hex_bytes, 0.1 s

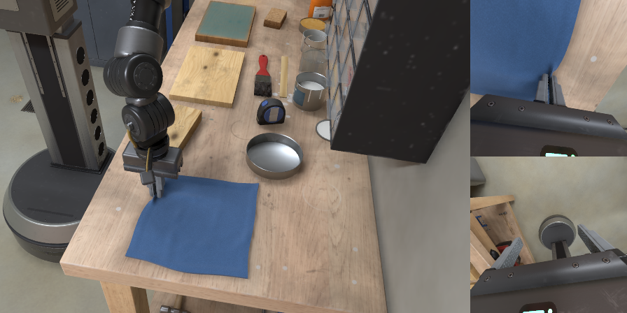R -671 499 650, 0 100 0, -99 0 14, 110. L -123 687 578, 1 100 -1, -99 1 17, 5. Camera 1582, 5 70 71, 100 -7 0

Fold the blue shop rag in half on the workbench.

8007FF8008008008000007FF7FF800800800800F0E
